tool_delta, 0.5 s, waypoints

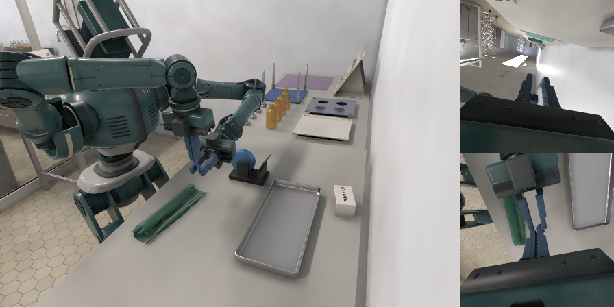R -104 348 643, 4 100 9, 91 0 -41, 2. L -101 395 650, -41 12 -91, 91 0 -41, 20. Base. Camera 1440, -2 48 88, 100 5 0

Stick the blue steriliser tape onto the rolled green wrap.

R500500500500501500502 L501500489500500500504
